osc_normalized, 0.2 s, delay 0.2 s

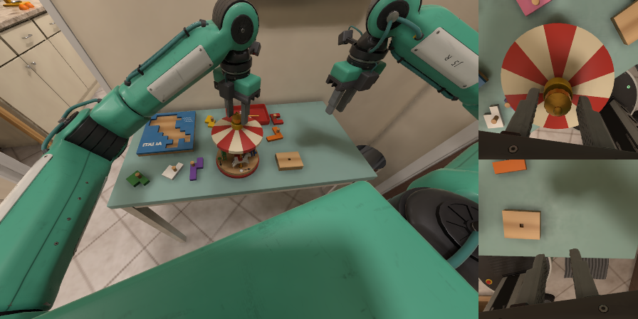R 385 -432 230, 0 0 -100, -5 -100 0, 27. L 471 -161 217, 0 -1 -100, -89 -47 1, 44. Camera 123 -30 512, 55 -22 -81, -37 -93 0

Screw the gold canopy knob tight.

[0.000, 0.000, 0.000, 0.000, 0.000, 0.000, 0.51, -0.004, -0.002, 0.000, 0.000, 0.000, 0.000, 0.29]
